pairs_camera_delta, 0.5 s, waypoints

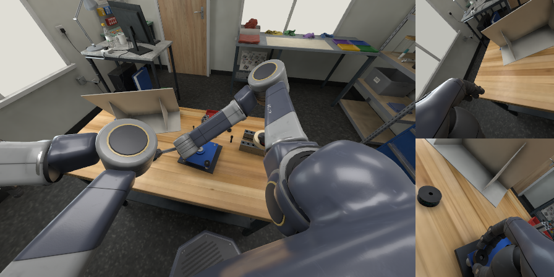R -117 77 685, 1 65 76, -31 -73 61, 20, tips 16 27 124, 24 62 125, 7 62 125, -10 42 56, -22 42 51. L -454 81 348, 0 65 76, 50 66 -56, 96, tips 15 12 123, 21 -106 124, 4 -106 125, -13 -107 122, -28 -104 102. Base. Head -30 50. Camera 1438, 0 -65 -76

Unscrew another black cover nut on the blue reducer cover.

R: position x=+0 y=+1 z=+0 rotation rx=-0.2 ry=-32.9 rz=-38.6 grip=-15 thumb thumb_x=+0 thumb_y=+16 thumb_z=-5 index index_x=-1 index_y=-7 index_z=-2 middle middle_x=+0 middle_y=-8 middle_z=-4 ring ring_x=+0 ring_y=+0 ring_z=+0 little little_x=+0 little_y=+0 little_z=+0 | L: position x=+0 y=-1 z=+0 rotation rx=+0.0 ry=-0.1 rz=+0.0 | base forward=+0 left=+0 turn_left=+0.0
